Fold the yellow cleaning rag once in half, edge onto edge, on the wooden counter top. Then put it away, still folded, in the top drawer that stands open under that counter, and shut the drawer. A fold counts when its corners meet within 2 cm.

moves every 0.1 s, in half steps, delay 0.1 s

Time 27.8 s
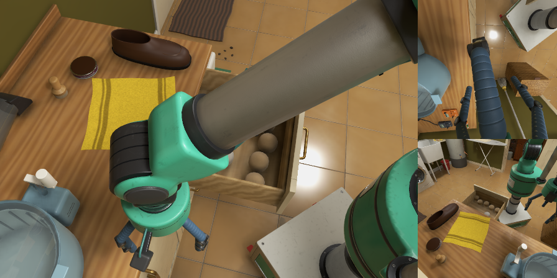C560 R482663294500600500585500553128e584513307

hold
R497502507
R494506519500498500497
R486512540500494500500
R477518560500490500497
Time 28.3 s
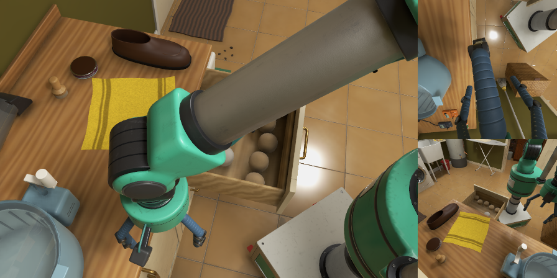C560 R481664296500600500584500554125e583513307

R472524579500488500500
R470528589500488500497
R467530595502486501500
R465530596502486501500
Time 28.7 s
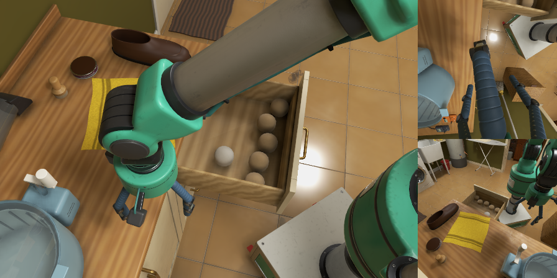C560 R475669313501600499579500561119e577516313

R465532596502486501500
R464530598501486503495
R465530596501486503500
R467530597504486502497
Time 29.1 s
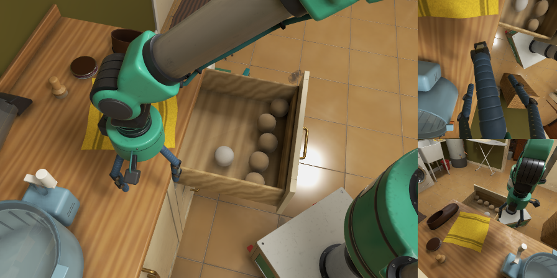C560 R468676333501600499572501569114e568522321

R465530596504486502500
R465530596502486501497
R464528598502486501500
R464530598502486501497
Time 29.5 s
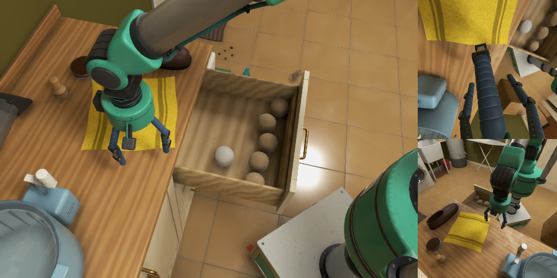C560 R460682353501600499565500576108e559529330

R465530596503486503500
R465530596503486503500
R465530596502486501500
R465530596502486501495
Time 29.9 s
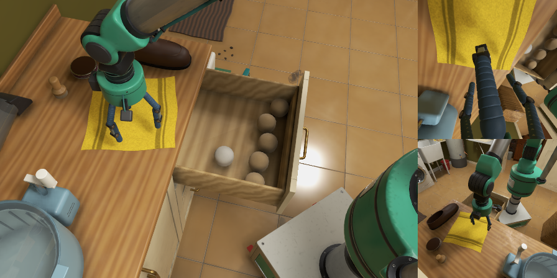C560 R453689373500600499557500582106e551537341

R466530592502486501500
R470524583501486503500
R475520565501490503500
R484514545504494502500
